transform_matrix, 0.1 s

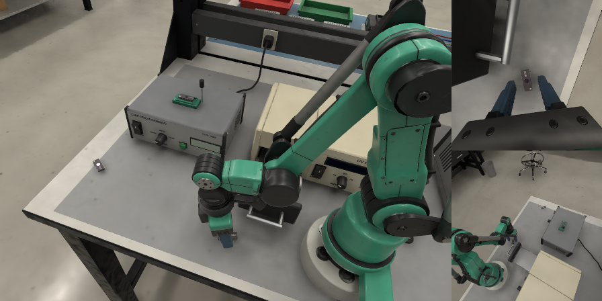R 214 30 27, -19 -8 -98, -39 92 0, 36. Camera 167 282 504, 17 -68 -72, -95 -31 7
matrix: -0.902 -0.386 -0.193 0.214 -0.377 0.923 -0.082 0.030 0.210 -0.002 -0.978 0.027; gripper: 0.036

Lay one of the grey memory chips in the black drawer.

matrix: -0.902 -0.385 -0.193 0.213 -0.377 0.923 -0.082 0.029 0.210 -0.002 -0.978 0.021
